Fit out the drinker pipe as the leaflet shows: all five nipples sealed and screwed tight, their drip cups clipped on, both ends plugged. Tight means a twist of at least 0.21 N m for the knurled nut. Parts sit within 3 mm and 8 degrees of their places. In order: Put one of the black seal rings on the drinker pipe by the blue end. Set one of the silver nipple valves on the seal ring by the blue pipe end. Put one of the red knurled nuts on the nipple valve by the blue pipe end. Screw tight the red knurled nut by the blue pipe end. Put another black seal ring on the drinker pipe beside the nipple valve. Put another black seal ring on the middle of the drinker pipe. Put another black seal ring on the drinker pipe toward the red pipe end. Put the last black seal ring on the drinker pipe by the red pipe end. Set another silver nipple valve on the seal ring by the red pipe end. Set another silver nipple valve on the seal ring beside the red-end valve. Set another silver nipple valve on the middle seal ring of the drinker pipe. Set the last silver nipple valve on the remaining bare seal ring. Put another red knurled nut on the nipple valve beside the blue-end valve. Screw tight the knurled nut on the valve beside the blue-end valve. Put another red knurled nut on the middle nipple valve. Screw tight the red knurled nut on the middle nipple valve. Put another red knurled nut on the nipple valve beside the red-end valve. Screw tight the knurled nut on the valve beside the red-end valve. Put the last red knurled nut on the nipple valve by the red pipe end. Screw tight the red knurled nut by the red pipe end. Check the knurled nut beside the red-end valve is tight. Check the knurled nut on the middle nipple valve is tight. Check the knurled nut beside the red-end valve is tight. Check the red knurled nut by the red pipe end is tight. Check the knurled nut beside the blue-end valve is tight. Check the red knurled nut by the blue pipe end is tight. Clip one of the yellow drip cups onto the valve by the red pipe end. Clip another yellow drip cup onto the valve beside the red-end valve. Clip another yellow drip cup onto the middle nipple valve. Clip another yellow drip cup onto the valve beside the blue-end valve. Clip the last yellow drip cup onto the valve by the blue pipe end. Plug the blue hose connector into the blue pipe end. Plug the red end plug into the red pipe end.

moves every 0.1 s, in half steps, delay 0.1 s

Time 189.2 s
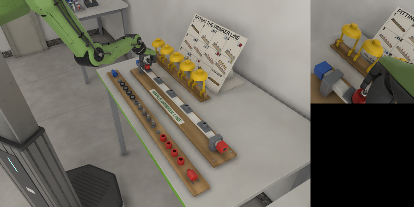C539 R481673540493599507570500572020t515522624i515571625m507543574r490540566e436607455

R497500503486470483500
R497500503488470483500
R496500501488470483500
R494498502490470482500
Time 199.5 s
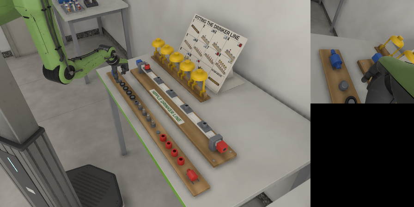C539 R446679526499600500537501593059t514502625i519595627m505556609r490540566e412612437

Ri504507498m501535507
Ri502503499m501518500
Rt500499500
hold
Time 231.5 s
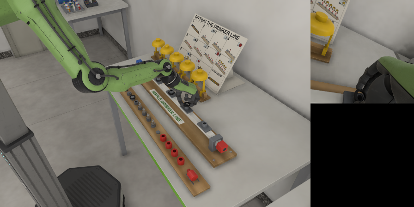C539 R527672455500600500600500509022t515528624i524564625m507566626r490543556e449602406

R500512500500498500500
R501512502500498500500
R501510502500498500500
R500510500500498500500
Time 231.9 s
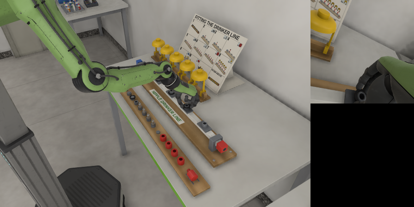C539 R527674455499600500599501511022t515528624i524564625m507566626r490543556e449602407

hold
hold
Rt500509498i499497499m500495498
Rt500503500i500499500m500498500
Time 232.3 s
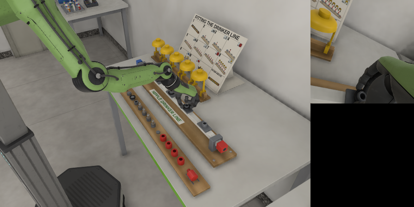C539 R527675455500600500599500512022t516528624i524564625m507565625r490543556e449602407

Rt500499500i500501500m500501500
Rt500498500i500503500m500503500
Rt500498499i500504500m500504500
Rt500497500i500505500m500505501
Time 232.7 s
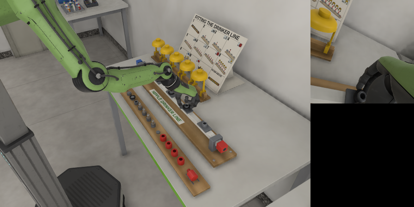C539 R527675455500600500599500512026t515525625i524566625m506566624r490543556e449602407

Rt500495500i500507500m500508501r500498504
Rt500496500m500509501r500499505
Rt500498500m500509501r500500506
Rm500502500r500499506
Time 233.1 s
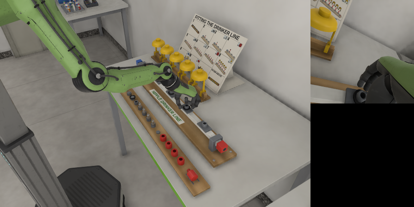C539 R527675455500600500599500512038t515520624i524573625m506575625r490541560e449602407

Rm500498500
Rr500499503
hold
hold
R500488500500502500500t500498500i500503500m500502500
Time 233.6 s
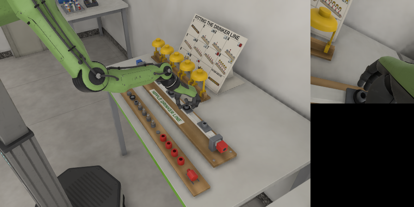C539 R527675455500600500599500512038t515520624i524573625m506574625r490540566e449602407

R500476500500504500500
R498460501500508500500t500498500
R489454505
R469462520500496500500
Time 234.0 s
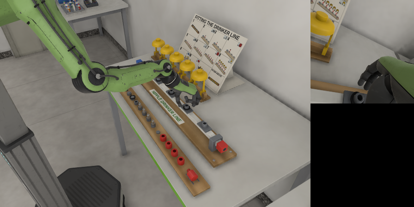C539 R527671455500600500600500509042t515519624i524576625m506576625r490540566e449602406

R448478535500482500500
R431492547500472500500
R422502551500468500500
R420506552500466500500
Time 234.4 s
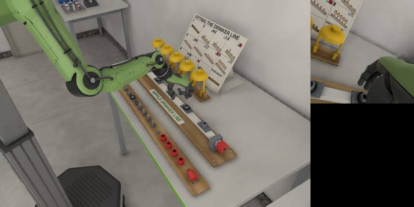C539 R518665461500600500598500518043t515518624i524576625m506576625r490540566e444604403

R418508553500466500500
R417506551500468500500
R415506551501468502500
R413506552501468502500
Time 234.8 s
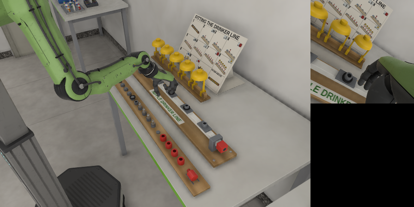C539 R502666471500600500591500541043t515518624i524576625m506576625r490540566e433607404

R416506553500470500500
R417506551500470500500
R417504551500472500500
R416504553501472502500
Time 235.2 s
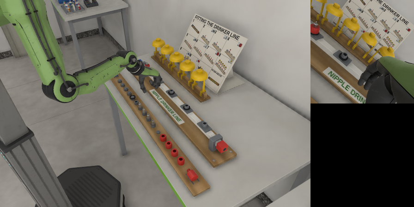C539 R485667481500600499580500560043t515518624i524576625m506576625r490540566e421611408

R416506553501472502500
R419512550500474500500
R428522543500476500500
R451536530500484500500
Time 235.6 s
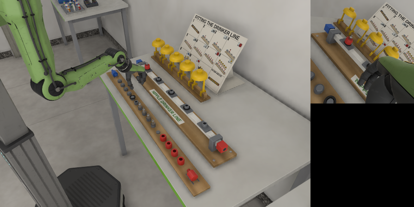C539 R469668491500600500566501575043t515518624i524576625m506576625r490540566e409612415

R476546516
R492546507
R499538503
R500522500
